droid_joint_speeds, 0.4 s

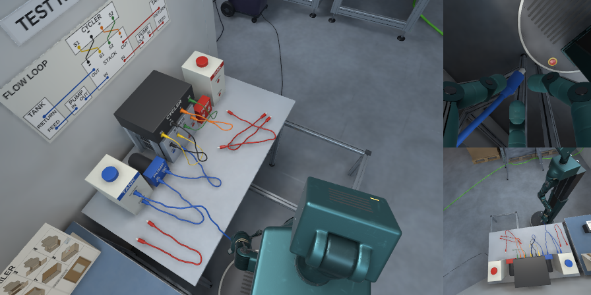R joints -91 -27 116 -41 -77 -96, 151 174 754, 2 8 -100, -97 -24 -4, 28, tips 0 -22 152, 19 11 152, -19 11 152. Torso joints 706. Base. Camera -64 111 2055, 47 19 -86, 27 -96 -6

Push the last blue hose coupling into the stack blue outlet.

[0.04, 0.07, -0.22, -0.02, 0.14, 0.07, 0.81, 0.000, 0.000, 0.000, 0.000, 0.000, 0.000, 0.000, 0.000, 0.000, 0.000, 0.000, 0.000, 0.000]
